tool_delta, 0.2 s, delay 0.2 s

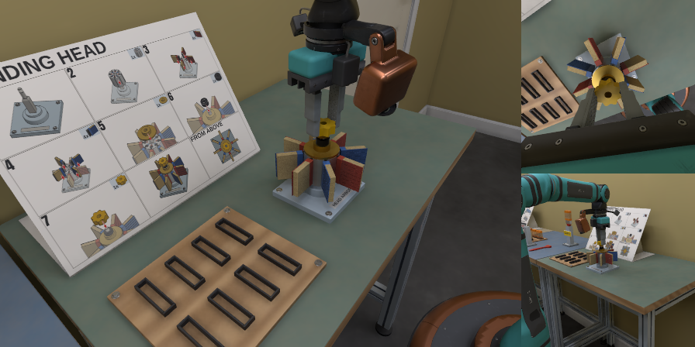R 88 268 496, 0 100 0, 80 0 60, 35. Camera 408, -3 59 81, 100 4 0

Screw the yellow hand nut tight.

R500500500500500588490
